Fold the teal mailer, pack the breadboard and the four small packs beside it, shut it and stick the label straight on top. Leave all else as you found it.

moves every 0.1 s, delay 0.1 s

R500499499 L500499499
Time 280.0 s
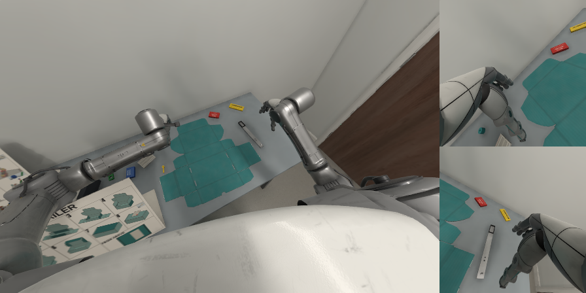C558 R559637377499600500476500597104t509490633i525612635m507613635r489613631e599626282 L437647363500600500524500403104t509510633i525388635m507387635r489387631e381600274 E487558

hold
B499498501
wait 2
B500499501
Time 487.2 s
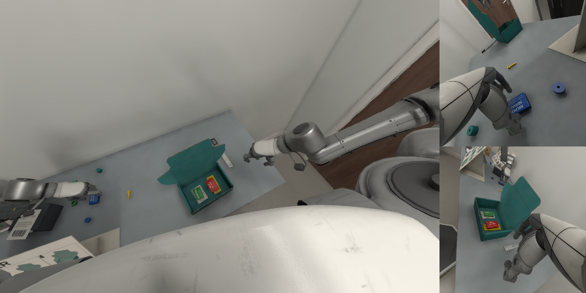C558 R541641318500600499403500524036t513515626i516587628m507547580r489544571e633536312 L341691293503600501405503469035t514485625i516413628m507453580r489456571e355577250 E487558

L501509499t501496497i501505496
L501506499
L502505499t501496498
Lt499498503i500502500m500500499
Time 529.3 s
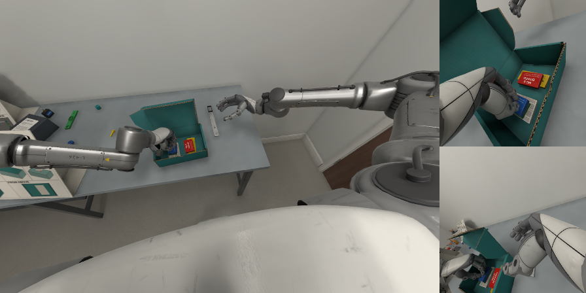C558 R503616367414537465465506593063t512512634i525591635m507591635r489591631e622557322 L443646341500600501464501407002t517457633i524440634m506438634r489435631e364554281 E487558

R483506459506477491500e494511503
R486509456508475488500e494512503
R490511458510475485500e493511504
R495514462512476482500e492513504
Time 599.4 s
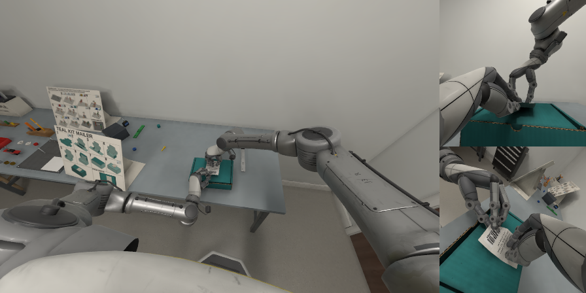C549 R493671367506600499401506510007t516537634i524559634m506563635r489564632e568575314 L486668350548547574533568435000t517459635i525447635m506443635r489448631e396616296 E514549

Ri502508503m500502501 Lt499493498i499504499
Ri502510503 Lt499493498
Ri502511504 Lt499493498
Ri502512504m500504502 Lt499492498i500501500
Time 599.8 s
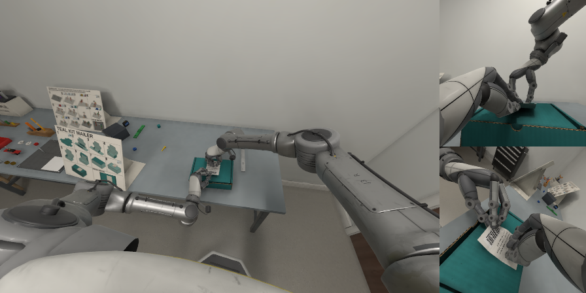C549 R493672368506600499401506510006t516537634i524557633m506561634r489564632e568576315 L486668351548547574533568435000t517460635i525449635m506444635r489447631e396616296 E514549

Ri502513505 Lt499492498
Ri502514505m501504502 Lt499492498
Ri503515505 Lt498493498i499503499
Ri503516505m501504502 Lt498493498
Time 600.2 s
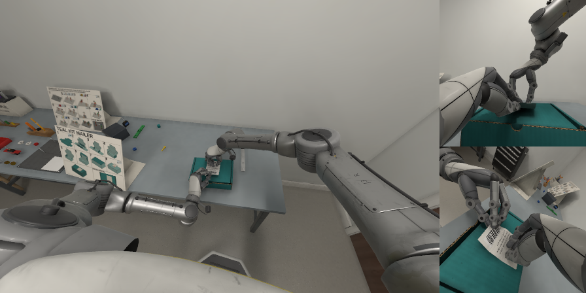C549 R494672368506600499401506510007t516537634i524558633m506562634r489564632e568576315 L486668351548547574533568435000t517459635i525448635m506444635r489447632e396616296 E514549

Ri503517505 Lt499495498i499502499r500502499
Ri503518505m500504503 L501498500t500498500i500501500r500501500
Ri503519505 L501497500t500499500i500499500m500499500r500500501
Ri503520504 L501497500t500499499r500499500
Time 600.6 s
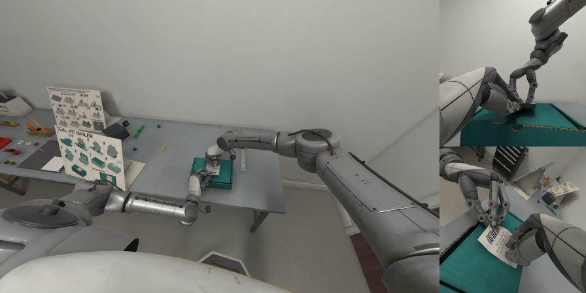C549 R494672368506600499401506510007t516537634i525559634m507563635r489564632e568576315 L486668351548547574533568435000t517460635i525449635m506444634r489447632e395616296 E514549

Ri503521504 L501497499t500498499m500500501r500501499
Ri502522504 L501496499t500498499m500500501r500501499
Ri502522505m499504503 L501495498t500500499i501497501m500498500r500498500
Ri503522505 L501495498t499504499i501493500m500494499r500493500
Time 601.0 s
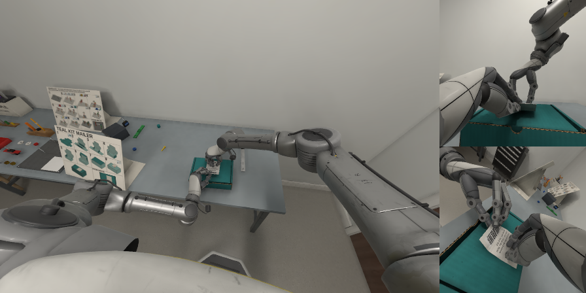C549 R494672368506600499401506509008t516537634i524560634m507563635r489564632e568575315 L486667351548547574533568435000t516461635i525447635m506443635r489446632e395615296 E514549

Ri503523505 L501496498t499506499i500489500m500490500r500489500
Ri503524504 Lt499508498i500484501m500488500r500486500
Lt499507498i500489501m500492501r500491500
Ri503525504 Lm500497500r500494500
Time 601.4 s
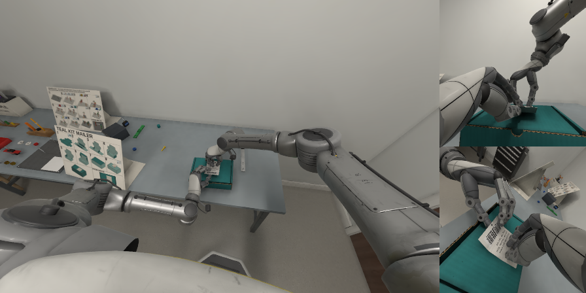C549 R494671367506600499401506509009t516537634i524561635m506564635r489564632e568575314 L485666351548547574533568435019t515470635i525435635m506433635r489435632e395615296 E514549

L502498496
Ri503524505 L501497492t500500499
Ri504524505m500504503 L500497488t500499500
Ri503524504 L500497486t500498500
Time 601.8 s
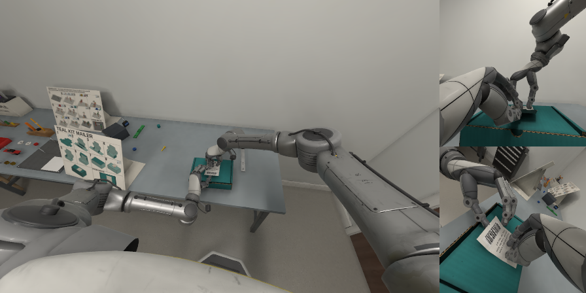C549 R494671367506600499401506509009t516537634i525563635m506563635r489564632e568575314 L485666351548547574533569435028t515474633i525430636m506430635r489429632e395615296 E514549

Rm501503501 L500496485t500497500e498500498
Ri502518502 L499495485e497499498
Ri502516502m501501500 L499494486t500497501e496499496
Ri502515502 L499493485e496500495
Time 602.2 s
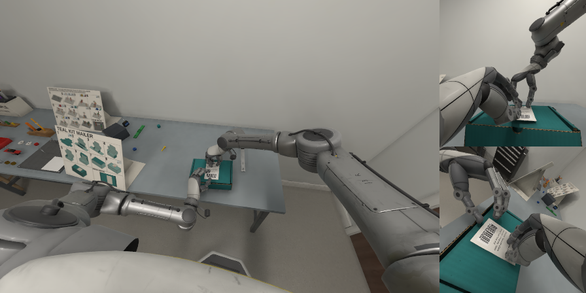C549 R494671368505600499401505509014t516537634i525569637m507565636r489564632e568576315 L485664346548547574533568435025t515471633i525430636m506430635r489429632e393615295 E514549

Ri502514502 L499493485
Ri502513502 L499496491
Ri502512502m499500500
Ri502511502
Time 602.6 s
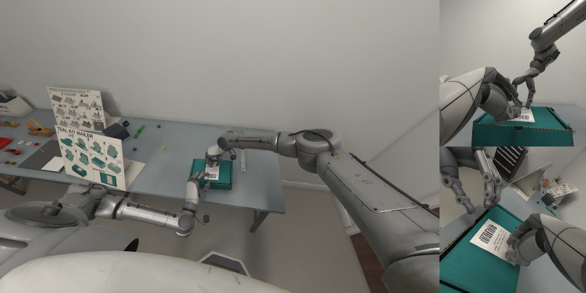C549 R494671368505600499401505510013t516537634i525569637m507565636r489564632e568576315 L485662340548547574533568435023t515469634i525430636m506430635r489429632e391615293 E514549

Ri501510501m500500499
Ri501510501
Ri501509502m500499500
Ri501508502m500499500 L501500501
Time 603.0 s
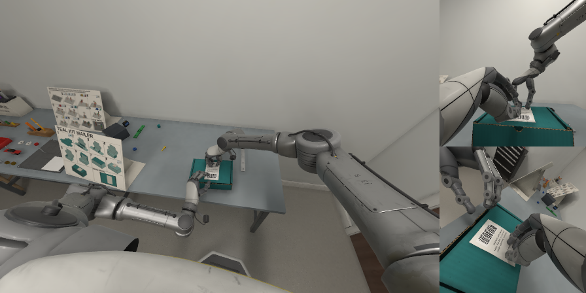C549 R493672368504600499401505510012t516537634i525567636m507564635r489564632e568576315 L485662340549547574533568435023t515469634i525430636m506430635r489429632e392615293 E514549

Rt500504499i500501500
Rt501509498i499496499m500498499
Rt501508498i499495499
Rt500506498i499495499
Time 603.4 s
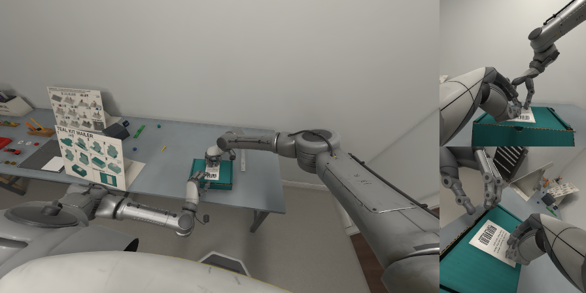C549 R493672367505600499401505509004t517543633i525565635m506562634r489564632e568576315 L485662340549547574533568435023t515469634i525430636m506430635r489429632e392615293 E514549

Rt499493501i500499501m500502501
R507503499m500503502 L497496492
R507492499500498497500t499493502i500499501e501489503 L490491480
R499488498i500497500e497487504 L482488473500500501500
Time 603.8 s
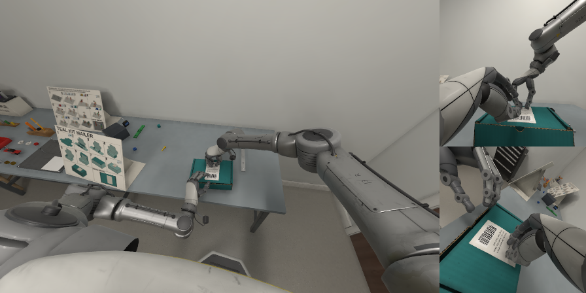C549 R494671367505600499401506509010t517539634i525566636m506564635r489564632e568576314 L484661337548547574533568435023t515469634i525430636m506430635r489429632e391615292 E514549

R486487495e489490504 L477489473500500502500t500499500i499501500m500499501r500501500
R482495493500499500500m500499499e485499501 L470493478500499504500t500498499i499502499m500499500r500502500
R486503495 L464498485500499506500t500499500r500501500
R493510497 L461502491500498508500t500498500i500502500m500504500r500502500
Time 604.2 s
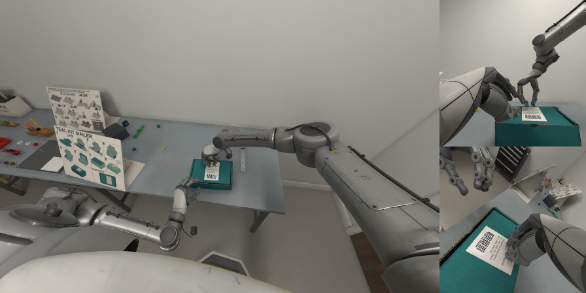C549 R489668366507600499400507507010t516537634i525563636m506564635r489564632e566571315 L472658328546550574531569434021t516468634i524432635m506429635r489430632e382610286 E514549

R499513499 L459504495499498510500t500496499i500502500m500501500r500503500e477475496
R501510499 L457504497499498510500t500499500i501500500r500502500e478473498
R502505498i500501500 L456504497499498510500t500498500i500502500m500502500r500502500e479472496
R502498497i500502501m500502501 L456506496498498510500t500501500i500501500m501500500r500502500e480473494
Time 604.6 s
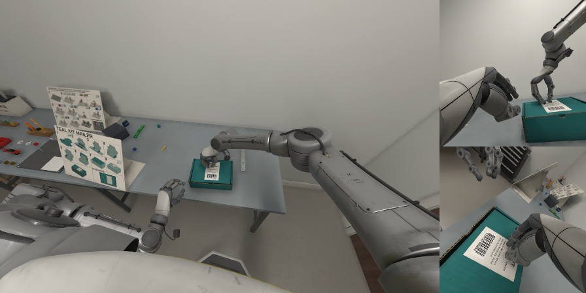C549 R487672366506600498400506507008t516537634i525561635m506562634r489564632e563575315 L454659326537557574523572434018t516466634i525433635m506431635r489433632e372600283 E514549

R502488494i500503501 L455506497498498511500t500496499i500503499m500501500r500503500e482473495
R500484485 L456505497499498511500t500499500i500501500m500501500e484475495
R499489473 L456504495499498510500t500497500i500503500m500504500r500502500e486476494
R499498467i500499500 L456505494499498510500t500498501i500503501m500504500r500502500e488478494
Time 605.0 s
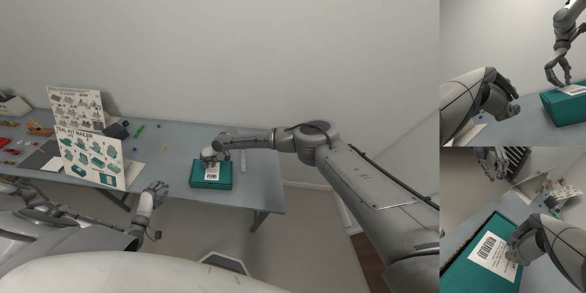C549 R487668361507600499400507507011t516537634i525564636m506564635r489564632e566570315 L434662324526563573513573432013t516464634i525435635m507432635r489436632e364588280 E514549

R500503471m500499500 L456505494499497510500t500497500i500503500m500505500r500502500e489479495
R500509481 L457505495498497511500t500497500i500503500m500505500r500503500
R500514492500500500500 L457505496498498511500t500497499m500501500r500504500
R500513497 L457505496499498511500t500495499i499503499m500500499r500505500
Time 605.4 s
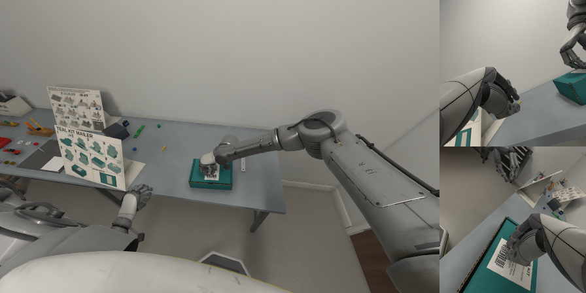C549 R487670352507600499400507507010t516537634i525563636m506563635r489564632e568564317 L415665323513568572504572431005t517460634i525439635m507439635r489439632e359579278 E514549

L456504496499498510500t500499500i500503500m500503500r500503500
R503496498i500502500 L468503496499498508500t500498501i500504500r500503500
R505486498m500502501 L486501498i500504500m500504500
R514483498m500501500e512483502 L498499499t500497500i500503500m500505500
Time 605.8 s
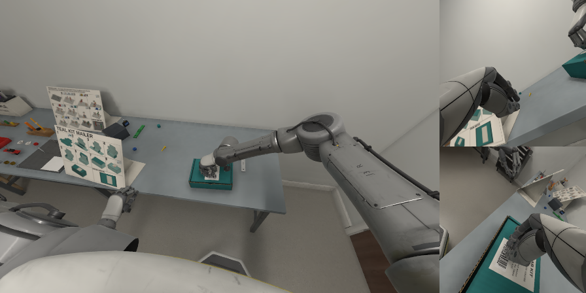C549 R487671352507600499400507507010t516537634i524563635m506563635r489564632e568566317 L399667321503570571497571430000t517458634i525443635m507441635r489444632e356572275 E514549

R526490497e520489500 Lm500501500
R529499496e522497497 Lt501494498i499504499m500501500
R524505496 Lt501494498m500501499
R515509497
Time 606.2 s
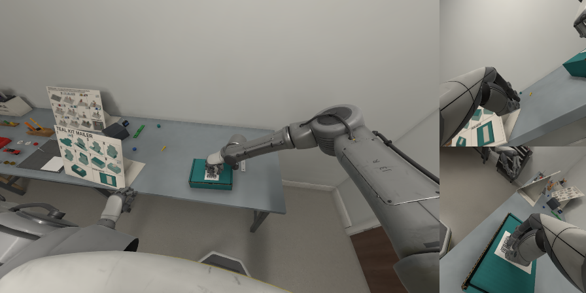C549 R496668351507600499400507507010t516537634i524564635m506564635r489564632e575561317 L399667321503570571497571430000t518456634i525445636m507444635r489444632e356572275 E514549

R505514497
R501511499 Lt500495499
R500505499
R502495498
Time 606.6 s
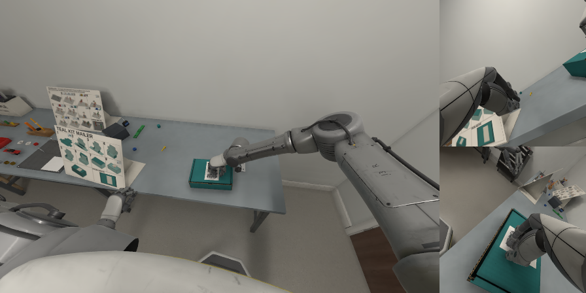C549 R499672351507600499400507507009t516537634i524562635m506562634r489564632e578565316 L399667321503570571497571430000t518455634i525445636m507445634r489444632e356572275 E514549

R502483499i501502501 Lt500495498
R507474503e508481502 Lt500495498
R515473507e512483501 Lt500495498
R523475511i500499500
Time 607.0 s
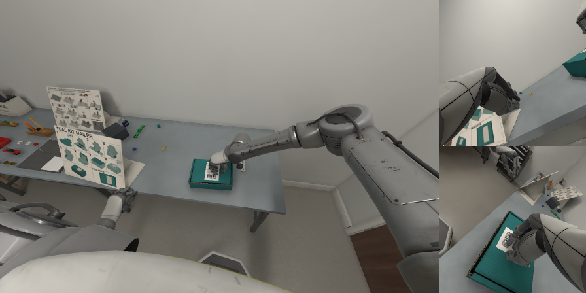C549 R501665352507600499400507507010t516537634i525564636m506564635r489564632e580560316 L399667321503570571497571430000t518455634i525445636m507445634r489444632e356572274 E514549

R529477516
R534478519
R535477520
R526482514
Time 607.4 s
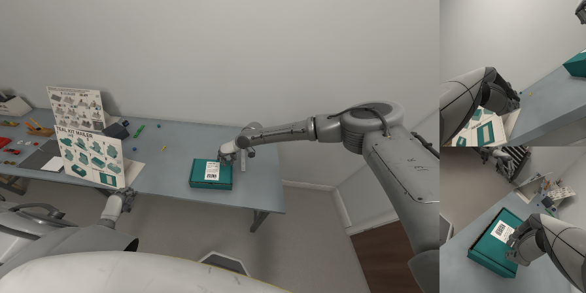C549 R513655360507600499400507507010t516537634i525563636m506564635r489564632e590556314 L399667321503570571497571430000t518455634i525445636m507445634r489444632e356572275 E514549

R512491506
hold
hold
hold
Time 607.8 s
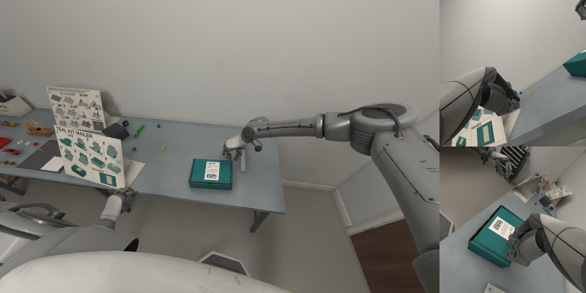C549 R517652363507600499400507507010t516537634i525563636m506564635r489564632e594555313 L398667321503570571497571430000t518455634i525445636m507445634r489444632e356572275 E514549

hold
hold
R502500499 L502498498
hold
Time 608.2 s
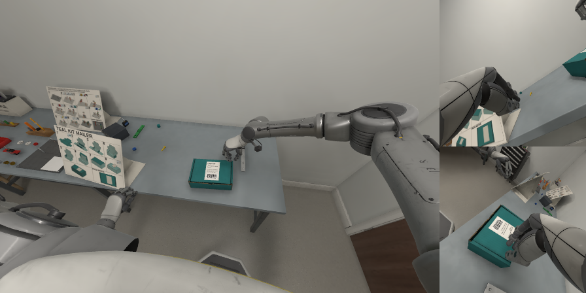C549 R518652363507600499400507507010t516537634i525563636m506564635r489564632e594555313 L398667321503570571497571430000t518455634i525445636m507445634r489444632e356572275 E514549

hold
L497501499
L482508501500498500500
L466515503500496500500e502505501
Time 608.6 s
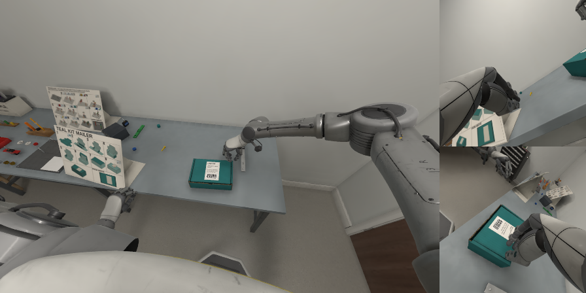C549 R518652363507600499400507507010t516537634i525563636m506564635r489564632e594556313 L397667321503570571497571430000t518455634i525444636m507445634r489444632e356572274 E514549

L458518504500495500500e502506501
L456519505500495500500e502508499
L457520505500495500500e503511499
L459519506500495501500
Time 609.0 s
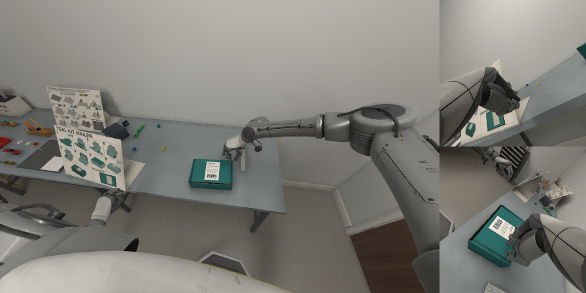C549 R518652363507600499401507507010t516537634i525563636m506564635r489564632e594556313 L379675323499570571502571430000t518455634i525445636m507445634r489444632e356574274 E514549

L464518508499495501500
L471517511
L479514514
L487510516
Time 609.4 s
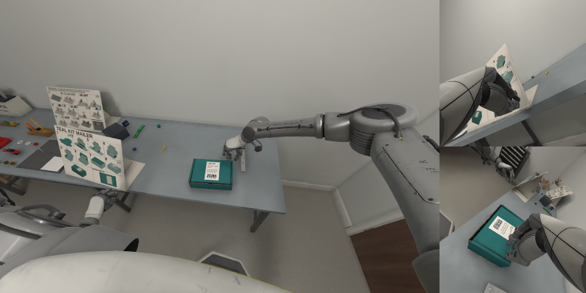C549 R518652363507600499400507507010t516537634i525563636m506564635r489564632e594556313 L365684328495570571505571430000t518455634i525445636m507445634r489444632e358580273 E514549

L495505518500499501500
L501501519
L504499518
L504499516500500500500
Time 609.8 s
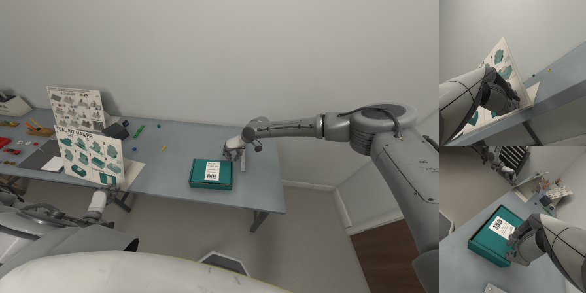C549 R518652363507600499401507507010t516537634i525563636m506564635r489564632e594556313 L363686336495570571505571430000t518455634i525445636m507445634r489444632e360583275 E514549

L504499514
L504498514500501500500
L504498514e504501510
L504499514500501500500
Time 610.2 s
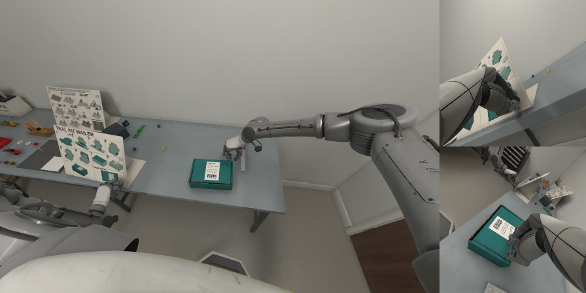C549 R518652363507600499401507507010t516537634i525563636m506564635r489564632e594556313 L364686342495570571505571430000t518455634i524445636m507445634r489444632e361583278 E514549

L504499513500501500500
L504499513
L504499513500501500500
L504499512
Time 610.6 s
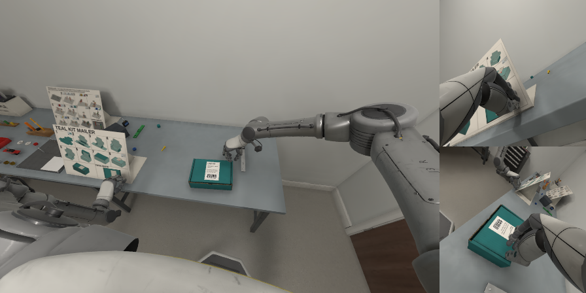C549 R518652363507600499400507507010t516537634i525563636m506564635r489564632e594556313 L365686348496570571504571430000t518455634i525445636m507445634r489444632e362583281 E514549

L503498507
hold
hold
hold
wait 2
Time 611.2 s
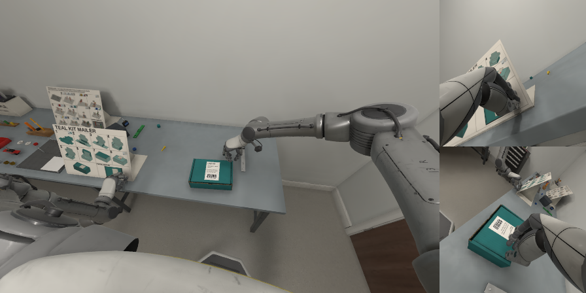C549 R518652363507600499401507507010t516537634i525563636m506564635r489564632e594556313 L366686351497571571504571430000t518455634i525445636m507445634r489444632e362583282 E514549

L500499499
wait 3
R505494496t500497500i500504500m500503500r500503500 L500494486t501487495i499508496m500503499
R510488494t500499500i500502500m500502500r500502500e508491498 L499490473t502480492i498512495m499505498
R513485493t499496500i500505500m500504500r500504500e509488498 L498487469t503472487i496517492m499507497
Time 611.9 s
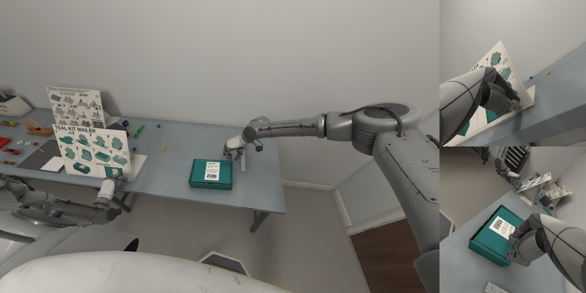C549 R519651362507600499401507507013t516536634i525565636m506565635r489566632e595555312 L366685347497571571504571429000t518454634i525445635m507445634r489444632e362583281 E514549

R513486493t500499500i500501500m500501500r500501500 L499488472t503470485i495518491m499507496
R513487494t499496500i500504500m500504500r500504500 L500487477501501500500t502480491i496513494m500503498r500498500
R512487495t500499500i500501500m500501500r500501500 L502486481t500495498i498505498m501498501
R512488495t499496500i500504500m500504500r500504500 L503484484500501500500t498509501i500495500m501491502r500494500
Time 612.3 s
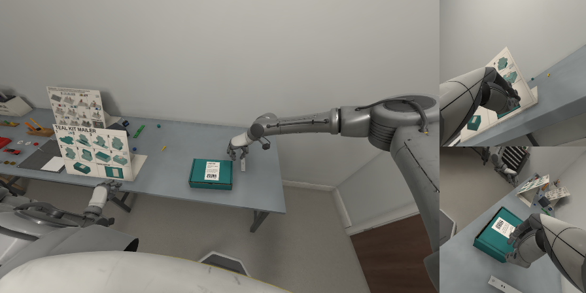C549 R524645361507600499400507507020t516533634i525569636m506569635r489569632e600549311 L365680337497570571503571430000t519450633i526443636m506447633r489443632e358577277 E514549

R513488494t500499500i500501500m500501500r500501500 L505483486500502500500t499507502i499499500m500495502r500499500
R513487493t499496500i500504500m500504500r500504500 L505482487t498508501i500497499m500494501r500497500e496485500
R513487493t500499500i500501500m500501500r500501500 L506482488t499504501i499499500e497485502
R512487494t499496500i500504500m500504500r500504500 L506482489500502500500t499505500i499495500m500495500r500495500
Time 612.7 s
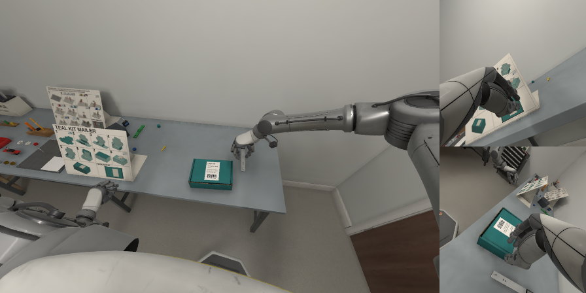C549 R529640359507600499400507507026t515530634i525572636m506572635r489572632e606545308 L367673331498571571502571430002t517459634i526441635m506440635r489440632e356571275 E514549

R512487494t500499500i500501500m500501500r500501500 L505483489t500502500i499498500m500498500r500498500
R512486494t499496500i500504500m500504500r500504500 L505483489t499504500i500496500m500496500r500496500
R512487494t500499500i500501500m500501500r500501500e508491495 L505483489501502500500t500501500i500499500m500499500r500499500
R512487494t499496500i500503500m500504500r500504500e507490495 L506483489t499504500i500496500m500496500r500496500
